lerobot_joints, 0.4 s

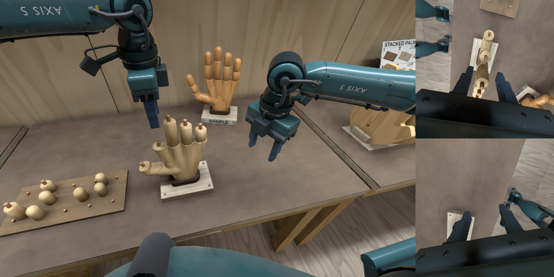R joints 90 59 -88 118 -89 92 -57, 399 -240 201, 0 0 -100, -91 -42 0, 56. L joints 115 13 -105 82 -64 85 153, 477 19 300, 0 0 -100, 100 -1 0, 45. Torso joints 474. Base. Camera 109 -20 557, 70 -17 -69, -24 -97 0
{"right_j1.pos": 89.9, "right_j2.pos": 59.2, "right_j3.pos": -88.0, "right_j4.pos": 117.6, "right_j5.pos": -89.0, "right_j6.pos": 91.7, "right_j7.pos": -56.7, "right_grip.pos": 51, "left_j1.pos": 115.1, "left_j2.pos": 13.1, "left_j3.pos": -105.4, "left_j4.pos": 81.5, "left_j5.pos": -64.4, "left_j6.pos": 85.0, "left_j7.pos": 153.2, "left_grip.pos": 41, "t1.pos": 474.4, "forward.pos": 0.0, "left.pos": 0.0, "turn_left.pos": 0.0}

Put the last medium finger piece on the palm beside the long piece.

{"right_j1.pos": 89.9, "right_j2.pos": 59.2, "right_j3.pos": -88.0, "right_j4.pos": 117.7, "right_j5.pos": -89.0, "right_j6.pos": 91.7, "right_j7.pos": -56.7, "right_grip.pos": 51, "left_j1.pos": 113.9, "left_j2.pos": 28.2, "left_j3.pos": -109.1, "left_j4.pos": 93.3, "left_j5.pos": -69.3, "left_j6.pos": 82.0, "left_j7.pos": 149.3, "left_grip.pos": 41, "t1.pos": 474.5, "forward.pos": 0.1, "left.pos": 0.2, "turn_left.pos": 0.0}
